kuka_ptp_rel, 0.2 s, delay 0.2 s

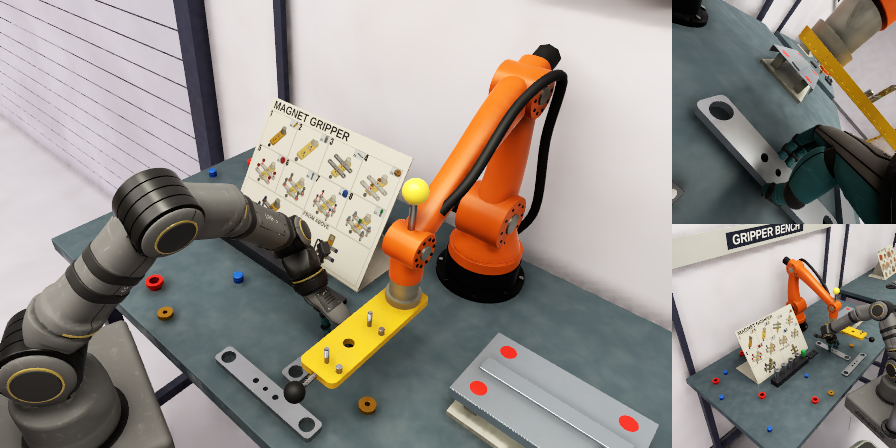R joints 17 38 32 104 -68 63 129, 501 -31 22, 0 0 -100, 25 -97 0, 32, tips 13 17 104, 18 62 105, 3 62 105. Torso joints 554. Base. Camera 146 -597 782, 42 68 -60, 86 -52 1

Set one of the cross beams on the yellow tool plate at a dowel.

PTP_REL {A1 -0.10, A2 0.30, A3 -0.23, A4 0.10, A5 -0.30, A6 -0.26, A7 0.36}
GRIP(17.3)
